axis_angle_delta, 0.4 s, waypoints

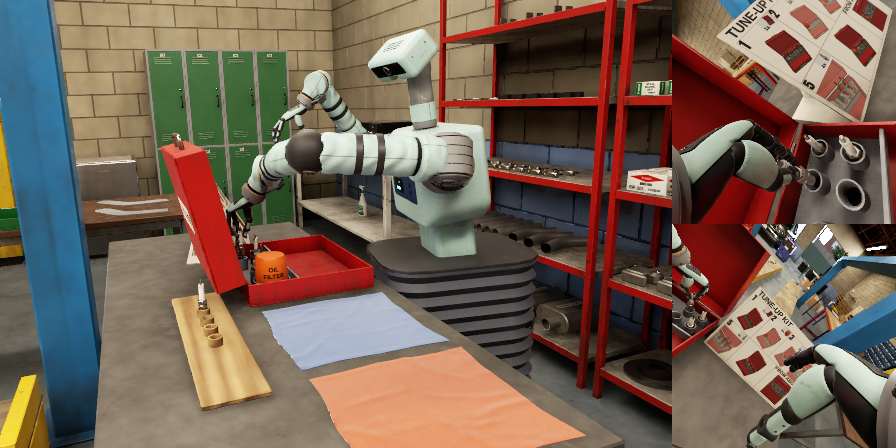R 348 -440 335, 0 0 -100, 100 0 0, 81, tips 13 -10 103, 18 89 104, 3 90 105. L 530 -115 109, -1 -5 -100, -89 45 -1, 2, tips 13 -30 104, 18 -43 105, 3 -46 105. Base. Camera 518 1314 448, -17 -96 -22, -98 18 -3

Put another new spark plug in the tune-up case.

right position: 0.0 0.0 0.0
left position: 0.0 0.0 -1.6; rotation: -0.57 -0.82 0.08 0.5; gripper: 0.0; thumb: 0.0 -1.1 -0.4; index: -0.1 0.6 -0.2; middle: 0.1 0.5 -0.3
base: 0.0 0.0 0.0
